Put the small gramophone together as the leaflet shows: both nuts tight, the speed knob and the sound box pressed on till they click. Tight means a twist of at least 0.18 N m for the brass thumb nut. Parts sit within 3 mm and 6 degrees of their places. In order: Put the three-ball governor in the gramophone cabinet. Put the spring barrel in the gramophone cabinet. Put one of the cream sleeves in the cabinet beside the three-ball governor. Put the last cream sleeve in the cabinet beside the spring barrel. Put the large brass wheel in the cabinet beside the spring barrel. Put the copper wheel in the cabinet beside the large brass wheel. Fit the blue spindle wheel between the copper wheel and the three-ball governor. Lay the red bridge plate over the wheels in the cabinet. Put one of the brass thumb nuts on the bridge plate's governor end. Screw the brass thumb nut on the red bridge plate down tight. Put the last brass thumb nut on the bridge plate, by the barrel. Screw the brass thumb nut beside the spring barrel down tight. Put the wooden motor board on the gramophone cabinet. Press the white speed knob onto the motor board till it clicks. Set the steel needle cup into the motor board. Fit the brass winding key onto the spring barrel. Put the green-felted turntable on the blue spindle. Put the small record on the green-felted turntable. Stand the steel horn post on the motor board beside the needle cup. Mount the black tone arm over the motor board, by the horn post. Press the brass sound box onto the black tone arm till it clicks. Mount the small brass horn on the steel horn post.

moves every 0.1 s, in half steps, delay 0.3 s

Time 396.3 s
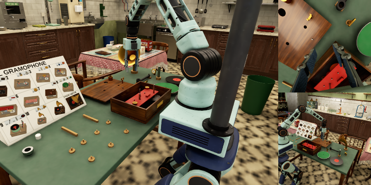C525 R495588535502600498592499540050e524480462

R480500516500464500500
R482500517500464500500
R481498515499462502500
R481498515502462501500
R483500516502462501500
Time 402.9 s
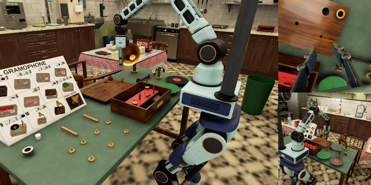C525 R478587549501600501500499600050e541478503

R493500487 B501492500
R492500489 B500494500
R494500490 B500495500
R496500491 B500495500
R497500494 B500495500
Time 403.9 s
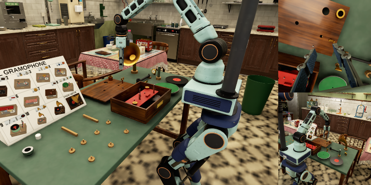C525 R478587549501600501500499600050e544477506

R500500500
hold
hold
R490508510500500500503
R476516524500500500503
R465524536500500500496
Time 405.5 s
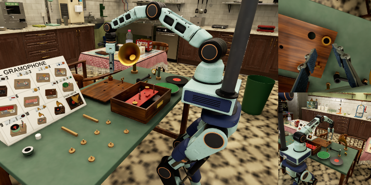C525 R459602568502600500500500600048e528505520

R499532502
R502514501
hold
hold
hold
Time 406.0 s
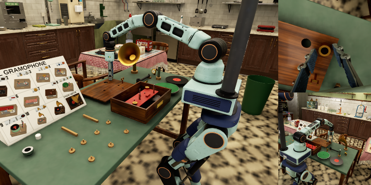C525 R458616570502600501500499600048e525515522

R497504501
R496506500500500500496
R496508500
R496506500
hold
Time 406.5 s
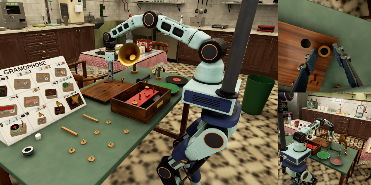C525 R458616570501600501500499600048e525516522

hold
R500500500500500500496
hold
R500500500500500500460
hold
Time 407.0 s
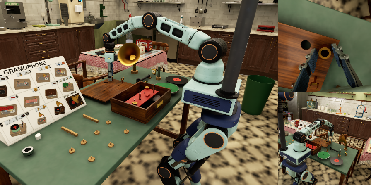C525 R457617570501600501500499600042e524517522

hold
hold
hold
hold
hold
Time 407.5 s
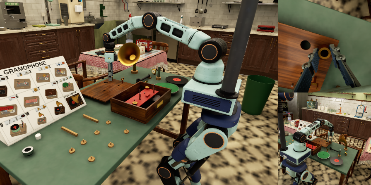C525 R457617570501600501500499600032e524517522

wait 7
R500498500
R500494500
R500492500
R500490500
R500490500
R500490500
R500490500
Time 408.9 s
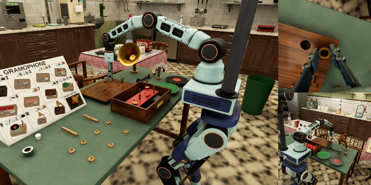C525 R457616570502600502499498600031e524516522

R500488500
R500488500
R501490498496500500500
R501494498494500499500
hold
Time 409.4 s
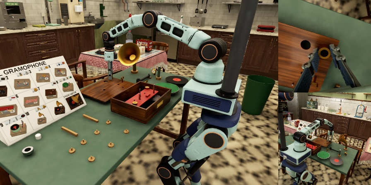C525 R457614570501600503499497600031e524515522

hold
R503496499495500502500
hold
hold
hold
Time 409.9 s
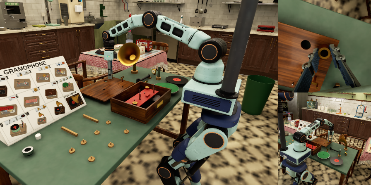C525 R457614570502600502499498600031e524516522

hold
R502498496
hold
hold
R501496498
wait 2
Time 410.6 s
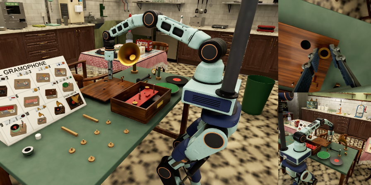C525 R457614570501600501499499600031e525515522

R501486498494500499500
R503472499491500500500
R506458497
R509450496
R508446493496500500500
R509448491
R511446492
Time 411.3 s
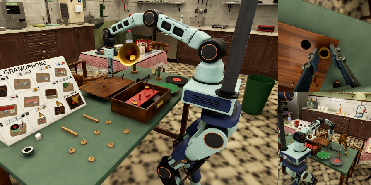C525 R457609570501600499499501600031e526513522

R511446492
R508446493
R508446493
R510448490
R516454488
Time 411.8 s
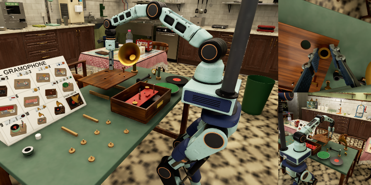C525 R460594568501600499499501600031e529503520

R520464484
R527476478
R534486470
R540492467
R541496465
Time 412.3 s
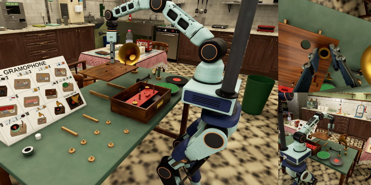C525 R463582565501600499499501600031e534494517

R540498467
R541496465
R544496465
R543496466
R540498467
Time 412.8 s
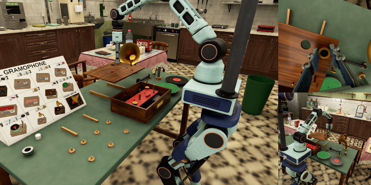C525 R473581557501600499499501600031e542482511

R538498466
R539496464
R538498466
R540500467
R540498467
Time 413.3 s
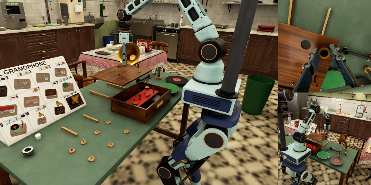C525 R484581547501600499499501600031e550472504

R541496465
R541496465
R541496465
R540494467
R540494467
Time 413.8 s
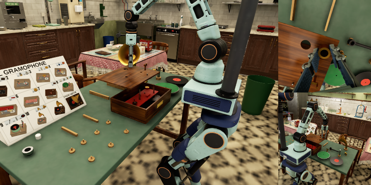C525 R495581538501600499499501600031e558465498

R538496466
R538498466
R537502470
R530508473
R520522484
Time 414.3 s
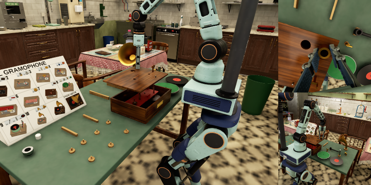C525 R506580529501600499499501600031e567460491

R511534492494500499500
R503532499
R502522501
R501508498
R501500498
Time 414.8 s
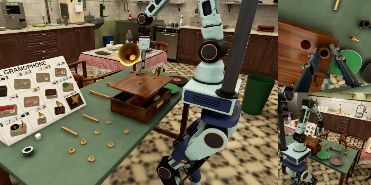C525 R513585523501600499499501600031e569459489

hold
R500498500
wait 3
R499498502
hold
R500498500
hold
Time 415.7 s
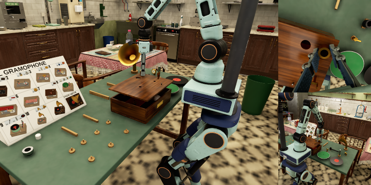C525 R513589523501600498499502600031e568460490

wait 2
R501500498
R501502498
R500504500
R500502500
R500502500
